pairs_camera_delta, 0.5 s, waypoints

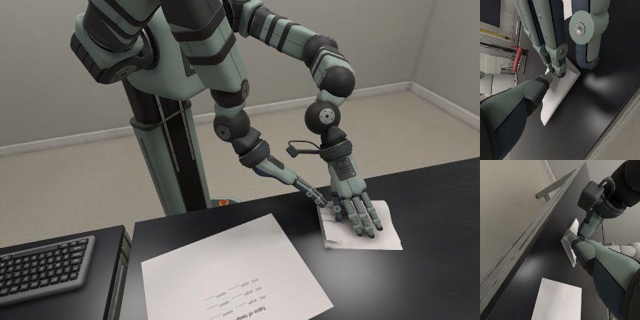R 85 96 584, 2 94 33, 99 2 -12, 25, tips 47 87 62, 22 122 80, 4 129 86, -14 122 82. L 239 97 600, 42 65 64, -11 -66 74, 25, tips 47 -87 63, 22 -121 81, 4 -129 85, -15 -122 82. Camera 1258, -9 -79 -60

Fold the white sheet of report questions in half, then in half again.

R: position x=+9 y=+21 z=+16 rotation rx=-0.1 ry=+0.0 rz=-0.1 grip=-1 thumb thumb_x=+1 thumb_y=+0 thumb_z=+0 index index_x=+1 index_y=-1 index_z=+1 middle middle_x=+0 middle_y=+0 middle_z=+0 ring ring_x=+0 ring_y=+0 ring_z=+0 | L: position x=+0 y=+1 z=+2 rotation rx=+0.6 ry=+0.0 rz=-0.1 grip=-1 thumb thumb_x=+1 thumb_y=-1 thumb_z=+0 index index_x=+2 index_y=+3 index_z=+4
